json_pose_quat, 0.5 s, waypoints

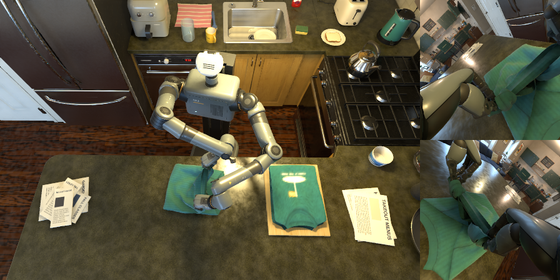R 417 74 131, 0 -1 -100, 59 -81 0, 0, tips 15 35 124, 24 49 124, 6 49 126, -14 43 57. L 621 87 134, 1 0 -100, -8 100 0, 1, tips 16 -32 124, 24 -49 124, 6 -50 126, -13 -48 121. Base. Camera 907 213 1459, -44 -12 -89, -24 97 -1
{"right": {"position": [0.417, 0.074, 0.131], "rotation": [0.003, 0.951, 0.310, -0.003], "gripper": 0.000, "thumb": [0.015, 0.035, 0.124], "index": [0.024, 0.049, 0.124], "middle": [0.006, 0.049, 0.126], "ring": [-0.014, 0.043, 0.057]}, "left": {"position": [0.621, 0.087, 0.134], "rotation": [0.003, -0.038, 0.999, -0.001], "gripper": 0.001, "thumb": [0.016, -0.032, 0.124], "index": [0.024, -0.049, 0.124], "middle": [0.006, -0.050, 0.126], "ring": [-0.013, -0.048, 0.121]}, "base": [0.000, 0.000, 0.000]}

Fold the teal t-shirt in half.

{"right": {"position": [0.413, 0.101, 0.091], "rotation": [0.003, 0.952, 0.306, -0.004], "thumb": [0.023, 0.079, 0.101], "index": [0.022, 0.027, 0.113], "middle": [0.006, 0.028, 0.112], "ring": [-0.013, 0.043, 0.057]}, "left": {"position": [0.619, 0.113, 0.094], "rotation": [0.003, -0.037, 0.999, -0.001], "gripper": 0.000, "thumb": [0.023, -0.075, 0.102], "index": [0.022, -0.025, 0.111], "middle": [0.006, -0.036, 0.117], "ring": [-0.013, -0.047, 0.121]}}
